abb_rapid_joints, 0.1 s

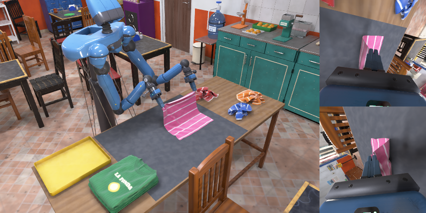R joints -35 5 132 -43 -107 -49, 477 -117 989, 63 -36 -69, -60 35 -72, 2. L joints 3 29 103 18 -103 -115, 653 181 991, 46 -27 -85, 73 -42 53, 2. Torso joints 630. Base. Camera 989 -1508 1981, -30 78 -56, 94 34 -3
T_ROB_R: MoveAbsJ [-34.9,5.2,131.8,-43.1,-107.2,-49.3], vmax, fine, tool0;
T_ROB_R: g_MoveTo 1.9;
T_ROB_L: MoveAbsJ [3.1,29.2,102.7,17.5,-103.4,-114.8], vmax, fine, tool0;
T_ROB_L: g_MoveTo 1.8;
Set_torso [630.5];
Set_base [0.0,0.0,0.0];

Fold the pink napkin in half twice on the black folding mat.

T_ROB_R: MoveAbsJ [-37.8,2.0,132.3,-42.5,-107.2,-45.3], vmax, fine, tool0;
T_ROB_R: g_MoveTo 1.3;
T_ROB_L: MoveAbsJ [4.3,25.5,105.5,17.4,-103.6,-116.3], vmax, fine, tool0;
T_ROB_L: g_MoveTo 0.8;
Set_base [-0.1,0.1,0.0];
